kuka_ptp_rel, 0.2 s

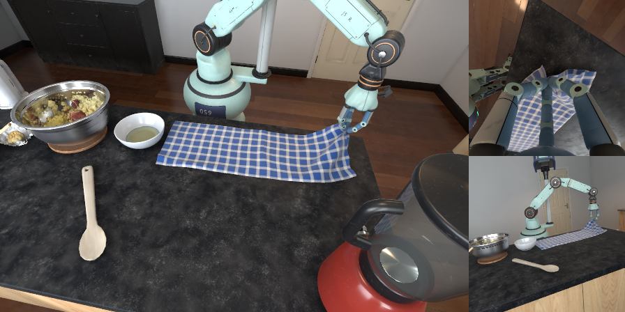R joints -61 40 75 -7 63 68, 286 523 96, 1 -1 -100, 100 -6 1, 0, tips 0 -7 146, 8 6 148, -4 3 144. Torso joints 292. Camera 944 243 570, -69 -9 -72, -17 99 3

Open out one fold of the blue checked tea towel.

PTP_REL {A1 -1.02, A2 2.77, A3 0.35, A4 0.14, A5 -3.17, A6 12.15}
GRIP(30.7)
